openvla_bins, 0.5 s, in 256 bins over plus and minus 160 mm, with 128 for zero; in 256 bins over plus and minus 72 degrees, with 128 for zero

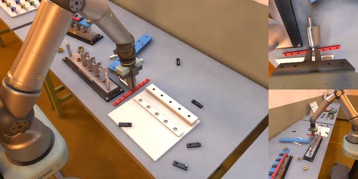R -11 -17 1075, 12 78 62, 75 -48 45, 9. Camera 782, -1 -70 -72

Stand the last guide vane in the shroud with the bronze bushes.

122 99 108 128 128 128 21
